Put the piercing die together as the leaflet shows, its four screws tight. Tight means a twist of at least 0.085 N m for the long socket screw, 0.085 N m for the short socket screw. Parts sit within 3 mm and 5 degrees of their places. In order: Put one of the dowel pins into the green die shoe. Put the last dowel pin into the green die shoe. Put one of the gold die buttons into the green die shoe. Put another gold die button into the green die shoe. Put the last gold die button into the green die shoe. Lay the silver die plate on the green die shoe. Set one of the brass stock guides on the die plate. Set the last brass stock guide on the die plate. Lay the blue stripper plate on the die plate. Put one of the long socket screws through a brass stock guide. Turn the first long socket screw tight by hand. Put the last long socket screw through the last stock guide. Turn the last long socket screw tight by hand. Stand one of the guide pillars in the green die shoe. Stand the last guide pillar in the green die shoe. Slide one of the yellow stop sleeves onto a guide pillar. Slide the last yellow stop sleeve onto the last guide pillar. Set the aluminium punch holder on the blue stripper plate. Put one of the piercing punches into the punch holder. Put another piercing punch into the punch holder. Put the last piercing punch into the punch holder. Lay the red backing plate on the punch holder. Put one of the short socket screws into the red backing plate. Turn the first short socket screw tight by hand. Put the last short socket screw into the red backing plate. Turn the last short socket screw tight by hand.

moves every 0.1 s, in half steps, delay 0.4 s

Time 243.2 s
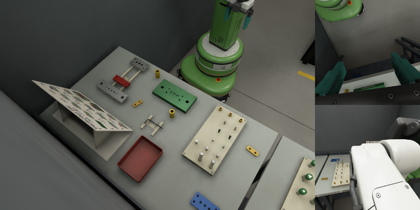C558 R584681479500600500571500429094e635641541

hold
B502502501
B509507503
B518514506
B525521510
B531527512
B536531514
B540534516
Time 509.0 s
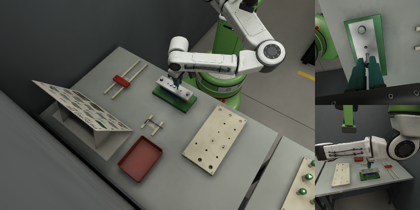C558 R510716416500600500438500421012e588650393

R500510500
R500510500
R500510500
R500510500
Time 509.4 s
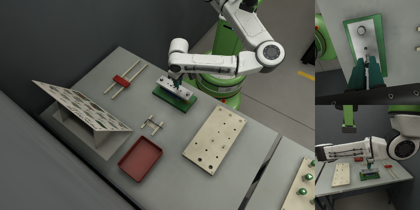C558 R510718416500600500438500421012e589652393

R500510500
R500510500
R500510500
R500510500
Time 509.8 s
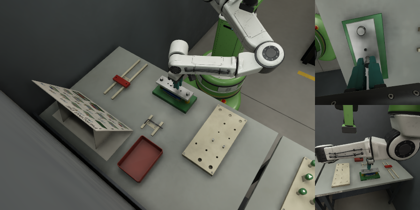C558 R510720416500600500438500421012e589653394

R500510500
R500510500
R500510500
R500510500
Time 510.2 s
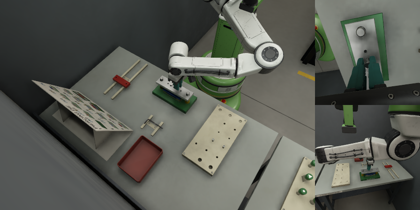C558 R510723416500600500438500421012e589654394

R500506500
R500500500
hold
hold
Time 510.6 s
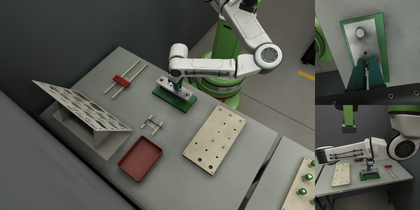C558 R510725416500600500438500421012e589655395

hold
hold
hold
R500500500500500500510
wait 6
R498488501
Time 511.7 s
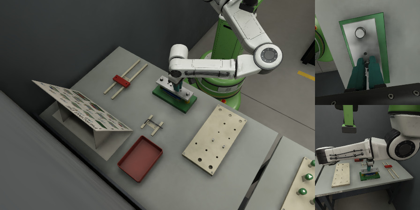C558 R510725416500600500438500421013e589655395

R495470503
R476464510
R447470520500500500532
R419480532
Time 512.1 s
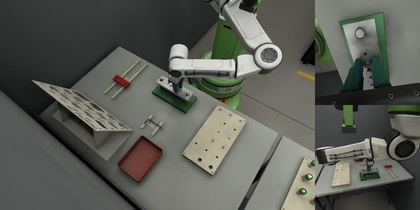C558 R510725416500600500438500421022e589655395

R404492539
R398498540
R395500539
R395502539
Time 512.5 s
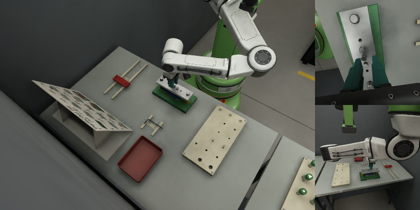C558 R502719419500600500438500421022e582654391

R396502541e375510505
R396502541
R395500539
R395502539
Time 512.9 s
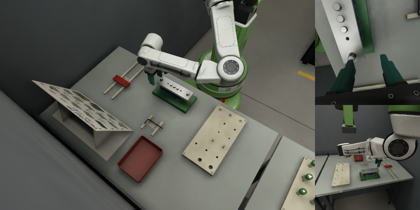C558 R480718427500600500438500421054e555660387

R396502541
R400510539e402498538
R407522535e413498541
R425544526e435510539
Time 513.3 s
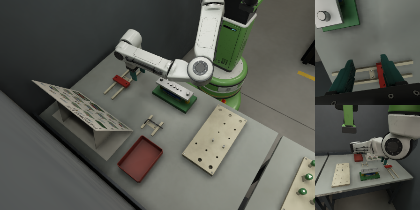C558 R457718436500600500438500421054e529662389

R450566518
R473566509
R489550502
R499528498
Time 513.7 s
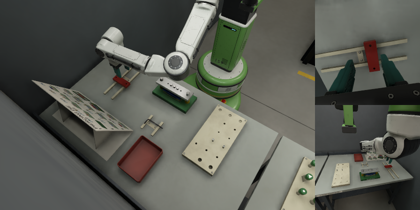C558 R436722444501600500438501421054e507662397

hold
hold
R500502500
R500510500
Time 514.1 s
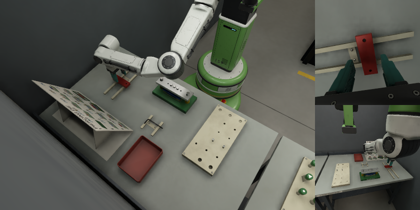C558 R431735446500600500438500421054e502668403

R500522500
R500532500
R500534500
R500530500
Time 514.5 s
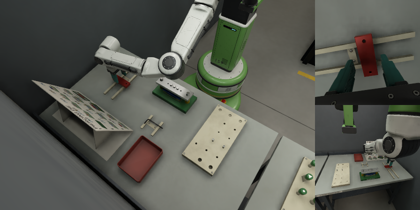C558 R431735446500600500438500421054e502668403

R500522500
hold
R500502500
R500500500500500500468
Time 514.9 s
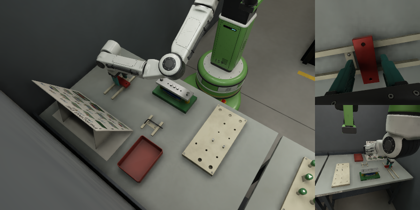C558 R431743446500600500438500421054e502672405

hold
hold
hold
hold
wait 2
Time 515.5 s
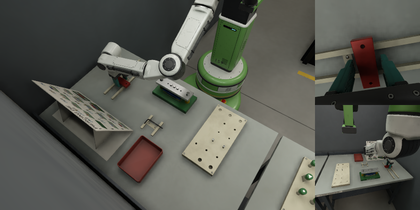C558 R431744446500600500438500421054e503673406

hold
R500496500
R500480500
R502456499e497476488
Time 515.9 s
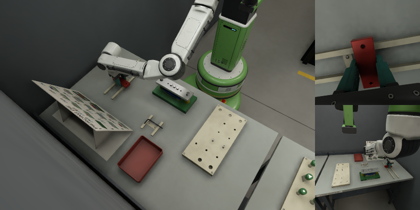C558 R431744446500600500438500421036e503673406

R505428497e498462478
R513406495e502458473
R530400491e517460466
R548408483e535464461
R571438474e559478458
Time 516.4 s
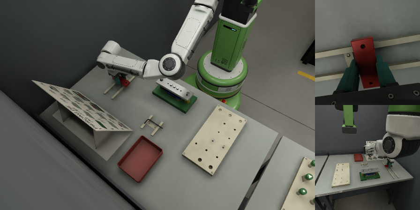C558 R431740446500600500438500421036e502671405

R590466467e582492458
R602486464e598502462
R606492462e606502467
R607496461e612498473
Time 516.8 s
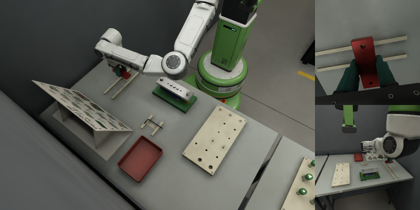C558 R439719443499600500438500421036e510661395

R607496461e618494478
R608496463e620492486
R608496463e624488493
R607496461e629482502
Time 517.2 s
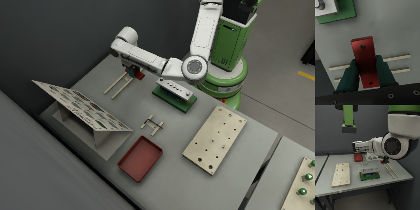C558 R458717436499600500438500421036e526662389

R606498462e630476511
R598504465
R586510469
R558516479
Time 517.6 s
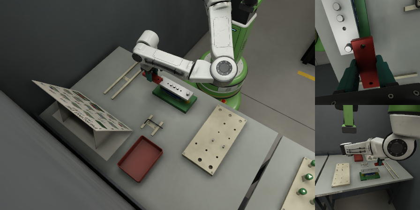C558 R481716428500600500438500421036e552660386

R529520490
R510514497
hold
hold
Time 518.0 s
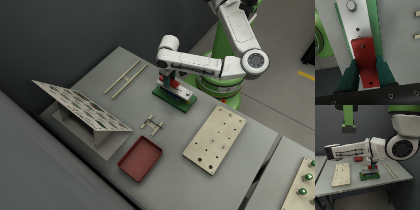C558 R502718420500600500438500421036e579656390

hold
hold
hold
R500498500
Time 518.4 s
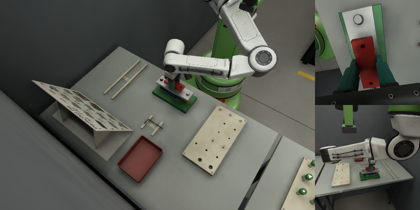C558 R505721419500600500438500421036e584656393

R500500500
R500504500
R500508500
R501508502
R501508502
R500508500
R500506500
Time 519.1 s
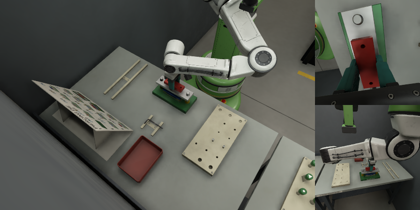C558 R505722419500600500438500421036e584657393

R500502500
hold
hold
R500496500
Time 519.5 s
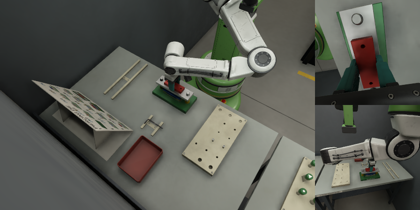C558 R505725419500600500438500421036e584658393

hold
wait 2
R500500500500500500510
R500500500500500500509
hold
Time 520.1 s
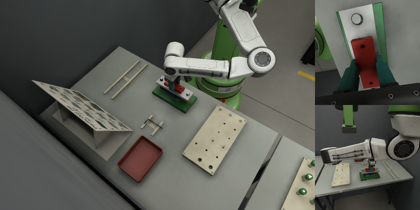C558 R505725419500600500438500421036e584658393

hold
hold
hold
R500492500
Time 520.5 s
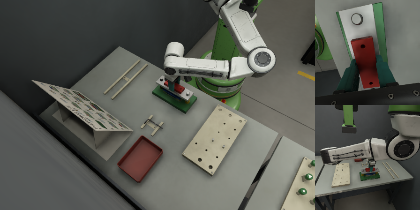C558 R505725419500600500438500421038e584658393

R500476500
R504464495
R514462480
R526470458
R540484431
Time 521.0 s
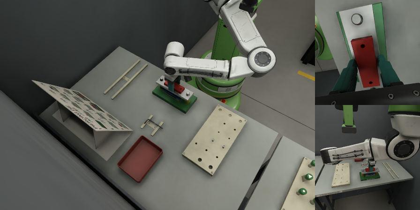C558 R505724419500600500438500421045e584658393

R551494414
R557500405
R559504404500500500483
R558504407
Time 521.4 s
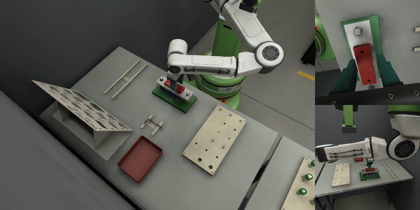C558 R509717413500600500438500421045e588652393

R557504405
R557504405
R557504405e519484512
R559502404e514484508
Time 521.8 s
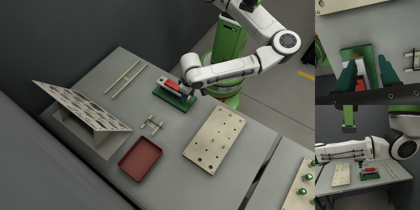C558 R522717392500600500438500421045e602646400

R557506405e508492505
R555516409
R549532422
R534554444
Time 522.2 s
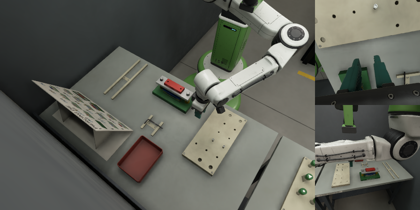C558 R536718369500600501438501421028e608642404

R520562467
R508554486
R501534495
hold
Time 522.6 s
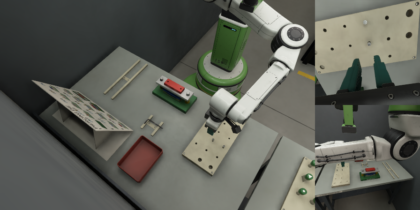C558 R546723354500600501438500421028e608643404

R500504500
hold
hold
hold
